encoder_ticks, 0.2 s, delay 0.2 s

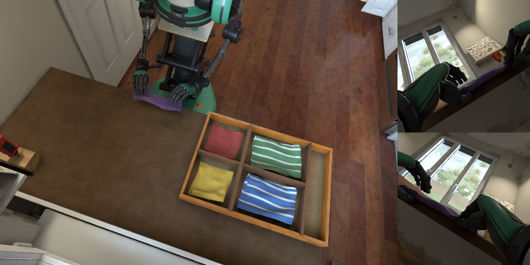R joints -22 9 -12 108 -17 32 17, 423 -78 745, 85 38 -38, 35 15 93, 0, tips 15 35 127, 20 51 126, 2 50 127, -13 48 122, -28 49 109. L joints -22 8 -12 107 -17 33 18, 424 77 747, 85 -38 -37, -34 14 -93, 34, tips 15 -22 124, 21 -70 125, 4 -70 125, -12 -71 122, -28 -72 109. Torso joints 189. Base. Camera 1098 355 1764, -47 -8 -88, -30 95 7
1800,2145,1911,3272,1858,2416,2241,0,15,35,127,20,51,126,2,50,127,-13,48,122,-28,49,109,1803,2139,1912,3270,1853,2420,2249,34,15,-22,124,21,-70,125,4,-70,125,-12,-71,122,-28,-72,109,189,0,0,2048

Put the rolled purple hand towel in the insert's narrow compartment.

1807,2143,1911,3267,1859,2418,2241,0,18,69,115,19,37,120,4,41,122,-13,48,122,-28,50,109,1803,2139,1911,3269,1853,2419,2249,21,15,-27,124,21,-62,125,4,-62,125,-12,-62,122,-27,-64,109,189,0,0,2048
